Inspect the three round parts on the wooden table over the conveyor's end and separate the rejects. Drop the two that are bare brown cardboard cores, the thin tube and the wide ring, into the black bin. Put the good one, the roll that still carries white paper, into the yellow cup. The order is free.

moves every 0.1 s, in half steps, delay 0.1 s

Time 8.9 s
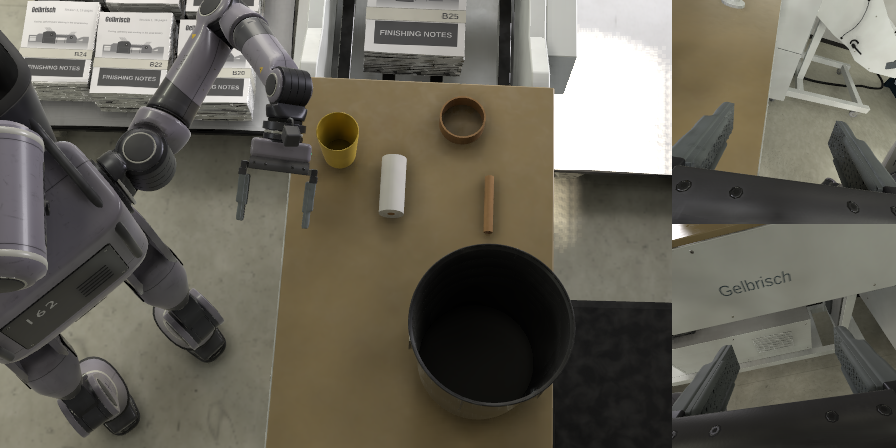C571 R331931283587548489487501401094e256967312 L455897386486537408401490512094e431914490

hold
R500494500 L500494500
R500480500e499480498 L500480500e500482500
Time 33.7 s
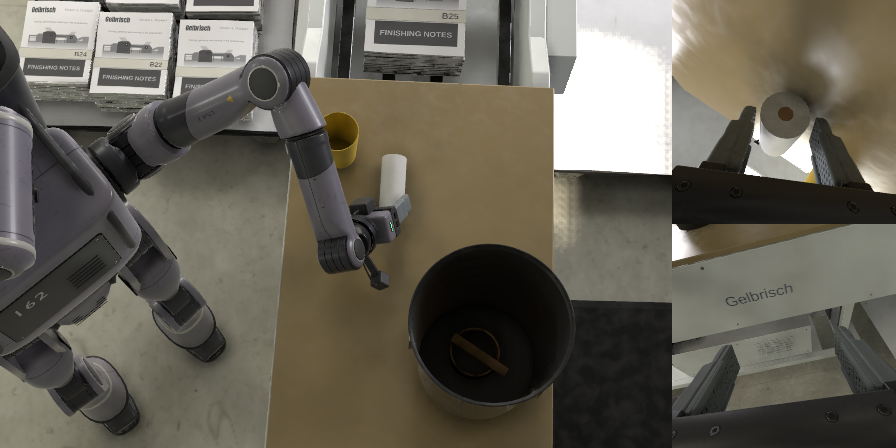C571 R331917283587548489487501401094e256953312 L503932406537569562410542507054e459861432

L503508503500500500460
L503508503500500500460
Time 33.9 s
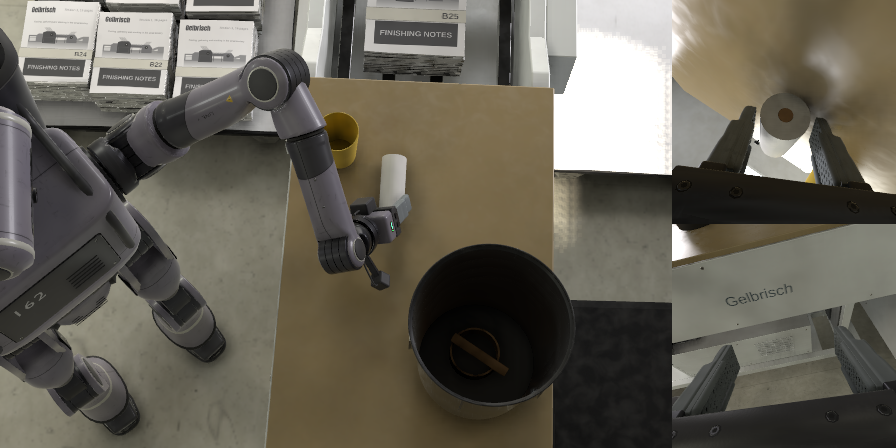C571 R331917283587548489487501401094e256953312 L503932406537569562409542507054e459861432

L503508503500500500460
hold
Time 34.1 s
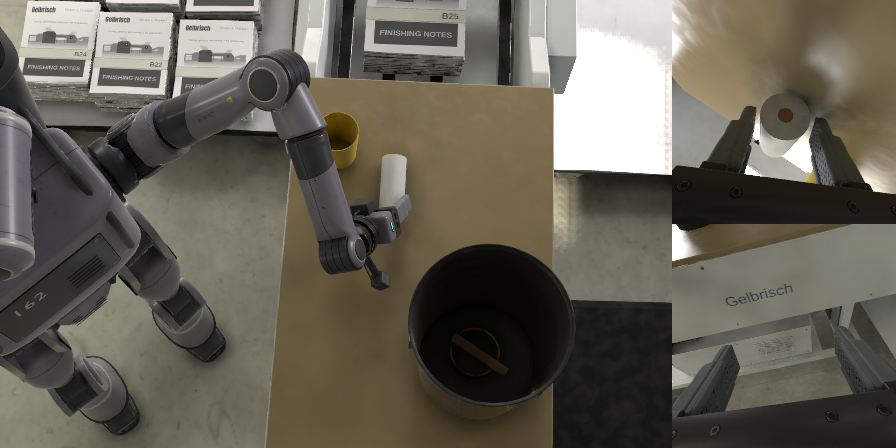C571 R331917283587548489487501401094e256953312 L503932406537569562409542507043e460862432

L503506501499500498460
L503506501498500501490
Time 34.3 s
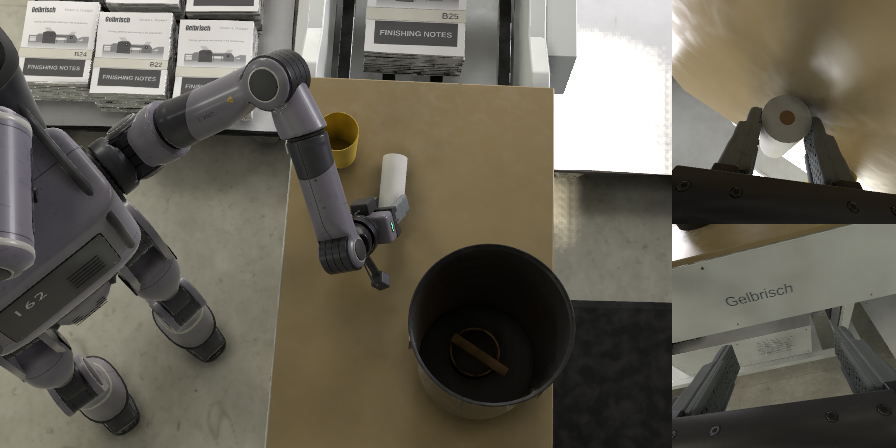C571 R331917283587548489487501401094e256953312 L503932406538569562410543507043e460861432

L503496501498500501490
L501480502498500501490
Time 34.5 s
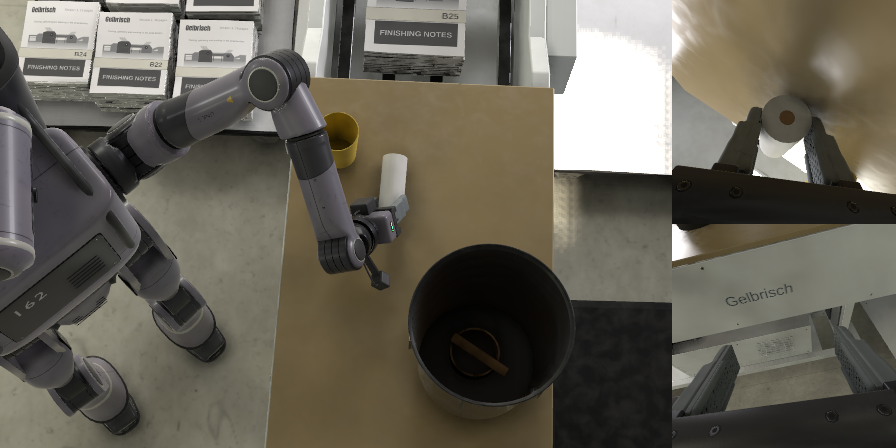C571 R331917283587548489487501401094e256953312 L503932406537569562410542507043e459861432

L496454501500500500500e490488516
L485430500
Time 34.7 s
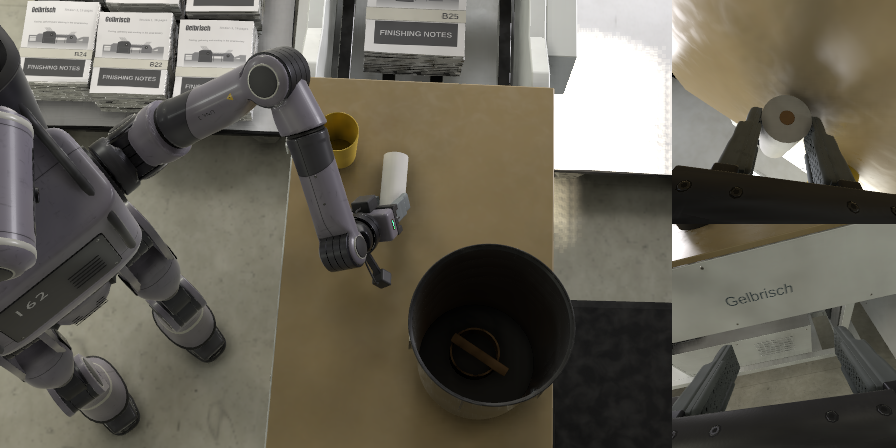C571 R332917283587548489487501401094e256953312 L503928406537570561410542507043e458860434

L483426499
L483440499
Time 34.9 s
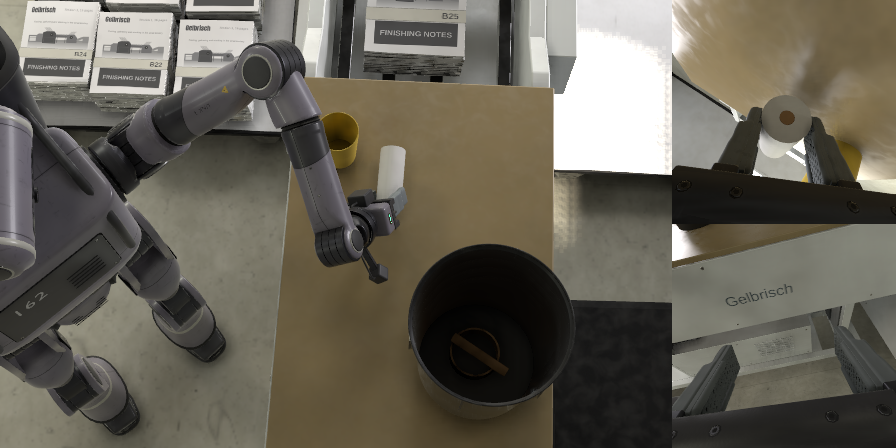C571 R331917283587548489487501401094e256953313 L501920406537570561410542507043e456858436

L487464500
L494484500
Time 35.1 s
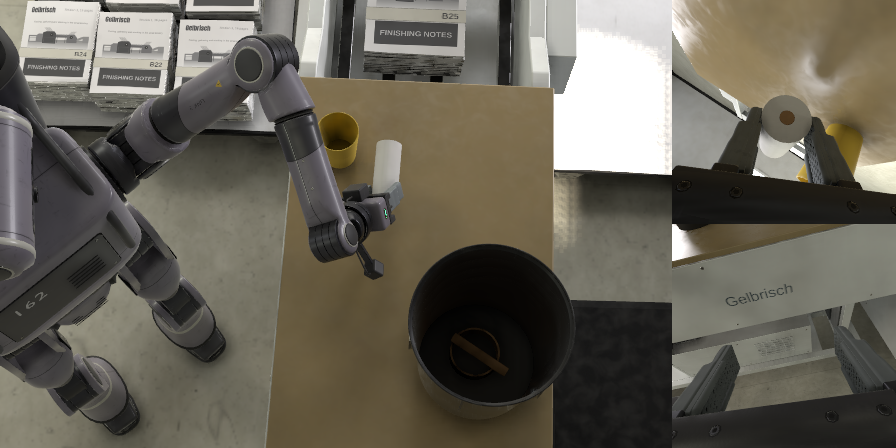C571 R332917283587548489487501401094e256953313 L500916406537570561410542507043e455856437

hold
hold
